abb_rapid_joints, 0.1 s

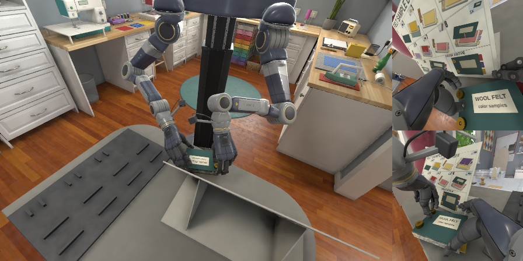R joints 87 39 -125 105 26 -14 52, 440 -47 41, 17 70 -69, 96 3 27, 96, tips 15 -13 122, 21 107 124, 4 108 125, -13 108 121, -27 103 103. L joints 22 40 -79 98 3 -99 80, 472 62 42, 0 0 -100, -92 -38 0, 36, tips 15 -22 124, 24 -73 125, 6 -73 125, -10 -40 66, -21 -39 60. Torso joints 522. Base. Camera 883 -4 597, -73 -5 -69, -14 99 7
T_ROB_R: MoveAbsJ [87.1,38.6,-125.4,105.0,26.4,-14.2,51.7], vmax, fine, tool0;
T_ROB_R: g_MoveTo 96.0;
T_ROB_R: Set_thumb [14.8,-12.8,122.2];
T_ROB_R: Set_index [21.1,106.9,123.8];
T_ROB_R: Set_middle [3.7,107.8,125.0];
T_ROB_R: Set_ring [-12.8,108.0,120.9];
T_ROB_R: Set_little [-27.5,102.6,103.2];
T_ROB_L: MoveAbsJ [22.2,40.3,-79.5,98.4,3.1,-99.1,80.1], vmax, fine, tool0;
T_ROB_L: g_MoveTo 36.0;
T_ROB_L: Set_thumb [15.2,-21.6,124.1];
T_ROB_L: Set_index [23.6,-72.6,125.2];
T_ROB_L: Set_middle [5.8,-72.6,125.3];
T_ROB_L: Set_ring [-9.9,-40.2,66.0];
T_ROB_L: Set_little [-20.9,-38.7,60.1];
Set_torso [522.3];
Set_base [0.0,0.0,0.0];

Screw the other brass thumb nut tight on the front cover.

T_ROB_R: Set_thumb [14.8,-13.1,123.5];
T_ROB_R: Set_index [21.1,106.3,123.4];
T_ROB_R: Set_middle [3.7,107.8,125.1];
T_ROB_R: Set_ring [-12.7,107.4,120.6];
T_ROB_R: Set_little [-28.0,104.7,101.6];
T_ROB_L: g_MoveTo 26.2;
T_ROB_L: Set_thumb [15.3,-29.6,124.1];
T_ROB_L: Set_index [23.6,-64.6,125.2];
T_ROB_L: Set_middle [6.8,-64.6,125.3];
T_ROB_L: Set_ring [-10.2,-39.8,65.7];
T_ROB_L: Set_little [-20.8,-38.6,60.0];
Set_base [0.0,-0.2,0.0];
